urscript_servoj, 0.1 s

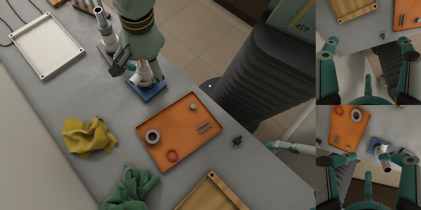R joints 111 53 -91 95 -123 132 -72, 484 -328 1131, -1 1 -100, -38 -92 -1, 56, tips 0 -39 141, 30 17 136, -30 17 136. L joints 110 27 -90 98 -111 118 -58, 477 105 1120, 0 0 -100, 0 -100 0, 142, tips 0 82 147, 71 -41 147, -71 -41 147. Torso joints 381. Base. Camera 657 -151 1511, -26 -22 -94, -59 81 -3
servoj([1.9381, 0.9324, -1.5845, 1.6597, -2.1509, 2.2982, -1.2564]) # right
rq_move(155) # right
set_thumb([0.000, -0.039, 0.141]) # right
set_index([0.030, 0.017, 0.136]) # right
set_middle([-0.030, 0.017, 0.136]) # right
servoj([1.9188, 0.4788, -1.5785, 1.7146, -1.9421, 2.0646, -1.0150]) # left
rq_move(0) # left
set_thumb([0.000, 0.082, 0.147]) # left
set_index([0.071, -0.041, 0.147]) # left
set_middle([-0.071, -0.041, 0.147]) # left
set_torso([0.381])
set_base([0.000, 0.000, 0.0000])

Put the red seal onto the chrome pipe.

servoj([1.8567, 0.8453, -1.5725, 1.6300, -2.1292, 2.1964, -1.3385]) # right
rq_move(159) # right
set_thumb([0.000, -0.035, 0.137]) # right
set_index([0.030, 0.017, 0.135]) # right
set_middle([-0.030, 0.017, 0.135]) # right
set_base([0.000, 0.000, 0.0004])
